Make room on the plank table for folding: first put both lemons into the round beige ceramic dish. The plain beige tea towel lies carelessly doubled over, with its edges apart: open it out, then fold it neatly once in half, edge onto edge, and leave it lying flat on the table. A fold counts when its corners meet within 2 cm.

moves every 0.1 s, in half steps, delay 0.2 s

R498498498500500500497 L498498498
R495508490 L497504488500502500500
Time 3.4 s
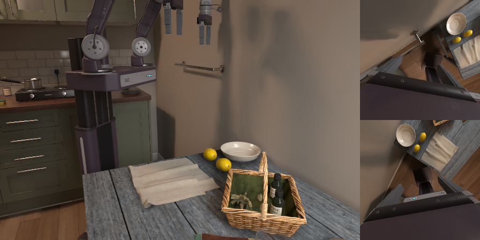C516 R492483543500600500461500408110e431427532 L536493624500600500461500408110e472429617

R493522474500502500491 L495514474500506500496
R489538451 L495528452500510500500
R486552431500502500493 L496540432500516500497
R483564417500504500500 L495548418500520498500
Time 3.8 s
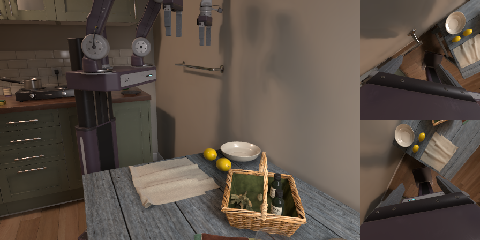C516 R492488538499600500460500408101e429427531 L535497619499600500457500410106e472429616

R483568413500504498494 L495554412500520498500
R485570413498504498500 L495556410498520500500
R485568413498504500493 L495554410498520500495
R485570413498504500500 L497554412498520500500
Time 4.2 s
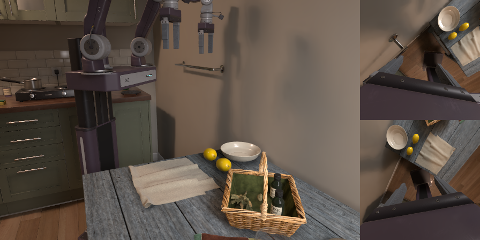C516 R489502521500600501458501409088e426426526 L535508601500600501444500417103e473429610

R483570413498504500494 L497556412498522500497
R483570413498504500500 L495556410498522498500
R483570411498504498493 L495556410498522498497
R483570411496504498500 L495556412498520500500
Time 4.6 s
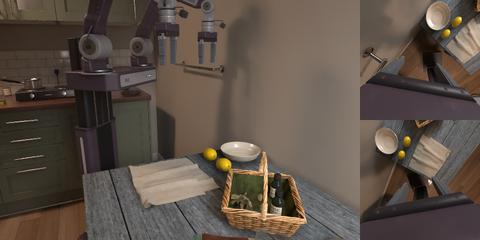C516 R486518503499600501455501411075e430427521 L535521583500600501432500426095e478432603

R485570413496504500494 L495556412498520500497
R485568417496504500500 L497554412498520500500
R486564419498504500500 L497556412498522500497
R488552435498504500500 L497556412496522498500
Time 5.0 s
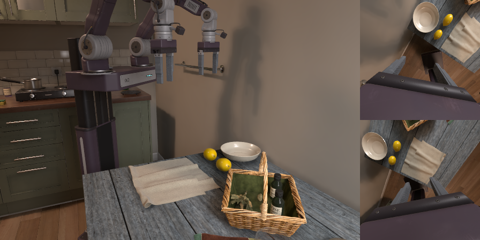C516 R483533484500600501453501412062e436431512 L534533564499600501422500437089e484439592

R491538453 L497556412496522498497
R493520474 L495554414498520500500
R497506490496500498497 L497556414498520500500
R498498500498500500497 L497554416498520498500
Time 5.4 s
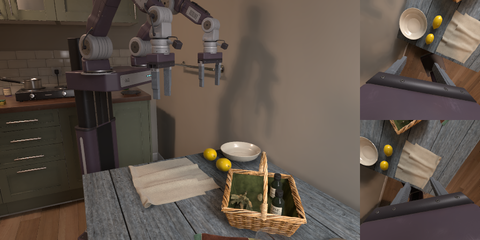C516 R481542473500600501451501413062e440436504 L533545544499600501413500450083e488449580

R500498504 L498550422496520498497
R500498504500500500500 L500540436496516500500
L500528456498510500500
L499516476498506498500
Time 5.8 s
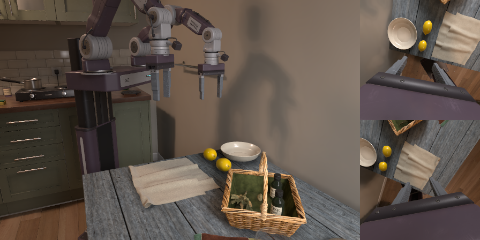C516 R481542473500600500451500413059e440435504 L533556528499600501407500463080e491463569

hold
hold
hold
L500498502
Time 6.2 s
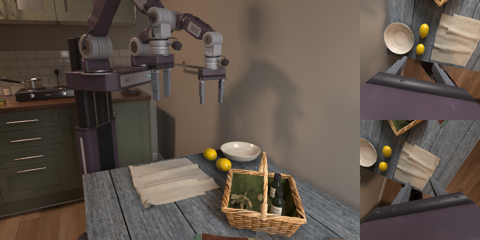C516 R481542473500600500451500413059e440435504 L533558525500600500406500465080e491466567

hold
R500498504
hold
hold
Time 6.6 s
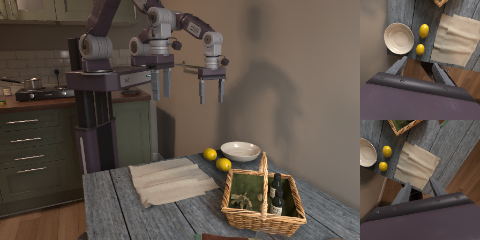C516 R481542473500600500451500413059e440435504 L533558524500600500406500465080e491466567

hold
R498500504 L498502502
R498510502e500512500 L498510502e502516500
R498524502e500526500 L498522502e502528500
R498534502e500538500 L498534504e502540500
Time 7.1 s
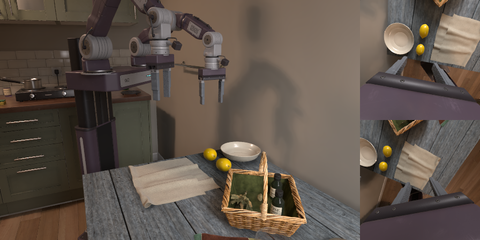C516 R481544473500600500451500413059e440436504 L533560525500600500406500465080e491467567

R500542502e502544498 L500544502e502546500
R500552502e506548496 L500554502e504552498
R500548504e504546498 L498548502e502548498
R498544504e502544498 L498544504e502546500
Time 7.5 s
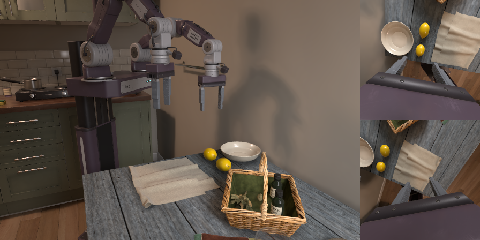C516 R481552473500600500451500413059e441445504 L533569524500600500406500465080e491477567

R498542504e500544500 L498542504e502544500
R498542502e502544498 L498542504e502546500
R498538502e500542500 L498538502e502544500
R498538502e500542500 L500538502e502544500
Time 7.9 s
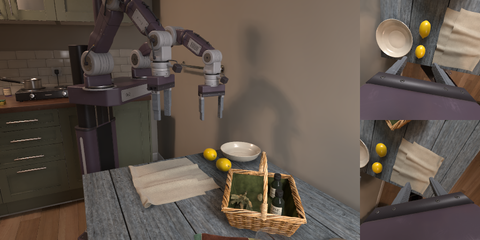C516 R481562473500600500451500413059e441455504 L533578525500600500406500465080e491486567

R498540502e500542500 L500540502e502544500
R500540502e502542500 L498540502e502544500
R500538504e500542500 L498538502e502544500
R498540504e500542500 L498540502e502544500
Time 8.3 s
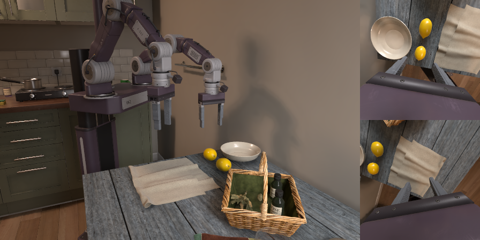C516 R481571473500600500451500413059e441463504 L533587525500600500406500465080e491495567

R498538502e500542500 L500540504e502544500
R498540502e500542500 L498540504e502544500
R500540502e500544500 L498540502e502544500
R500534502e498542502 L498534502e500542500
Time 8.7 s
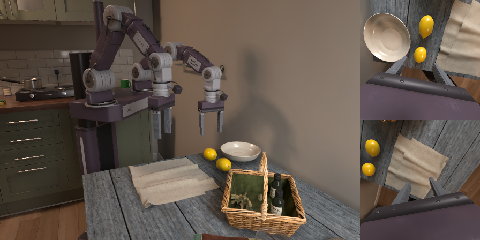C516 R481580473500600500451500413059e441472504 L533596525500600500406500465080e491504567

R500522502e496532504 L500522502e500532502
L500508502
hold
R498500502
